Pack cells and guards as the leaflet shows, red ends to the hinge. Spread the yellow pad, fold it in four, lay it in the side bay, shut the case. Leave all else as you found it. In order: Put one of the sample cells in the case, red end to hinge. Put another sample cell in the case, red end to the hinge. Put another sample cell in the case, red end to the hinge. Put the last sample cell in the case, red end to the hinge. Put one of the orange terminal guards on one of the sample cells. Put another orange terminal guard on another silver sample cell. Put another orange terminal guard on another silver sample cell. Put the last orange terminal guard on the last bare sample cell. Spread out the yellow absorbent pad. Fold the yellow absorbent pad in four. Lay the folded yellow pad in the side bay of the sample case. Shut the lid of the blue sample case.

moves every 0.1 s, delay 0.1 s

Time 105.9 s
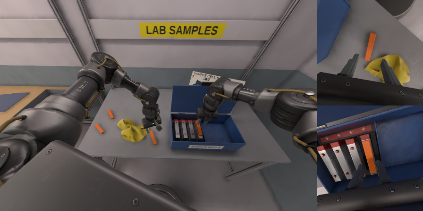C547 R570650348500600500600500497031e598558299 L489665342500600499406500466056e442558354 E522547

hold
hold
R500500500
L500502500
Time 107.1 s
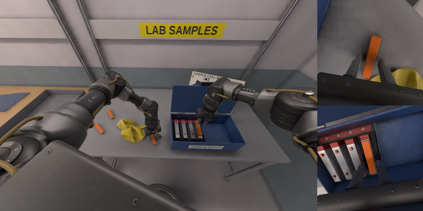C547 R570650348500600500600500497031e598558299 L489688342500600500406500466042e446576351 E522547

hold
L500500500500500500467
L500500500
hold
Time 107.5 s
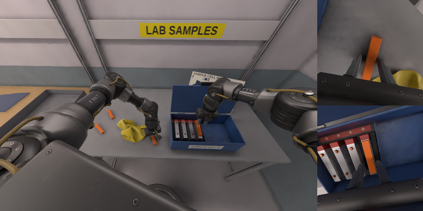C547 R570650348500600500600500497031e598558299 L489689342500600500406500466042e446576351 E522547

hold
hold
hold
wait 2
R507500496 L500489500
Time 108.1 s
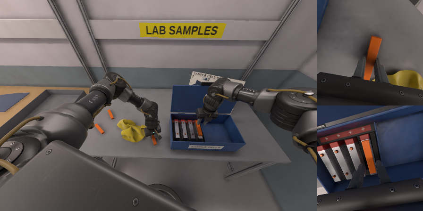C547 R570650348500600500600500497031e598558299 L489689342500600500406500466021e446576351 E522547

R516500491 L500476500
R529500485 L500462498
R539500481 L501452497500499500500
R543500480 L503444498500495500500
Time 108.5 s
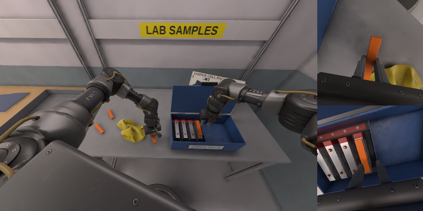C547 R577650345500600500600500497031e605558296 L489680342500600500406500466021e444570352 E522547

R540500482 L506443499500488501500
R532499485e524493485 L513455501500476501500
R521498489e516494488 L519472502499465500500
R510499494 L522486502499459500500
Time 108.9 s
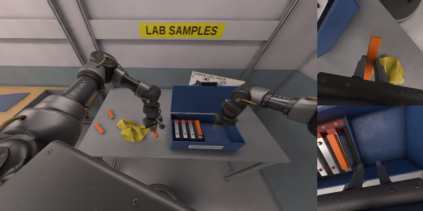C547 R593651338499600501600501497031e618556288 L492657342500600501414500449021e442555354 E522547

R503500498e503501498 L522494502500458500500e520500499
Re500498501 L523498502500458500500
L523498502500458500500
L522498501500458500500
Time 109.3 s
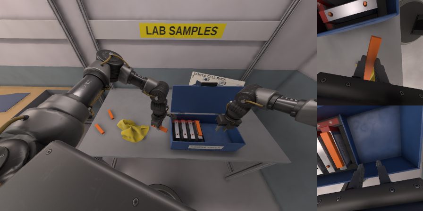C547 R596650336500600500600501497031e621556286 L502654343500600500460500408021e450554353 E522547

L522496501501459500500
L522496501501459500500
L523496500500458499500
L523497500500459499500e520504497
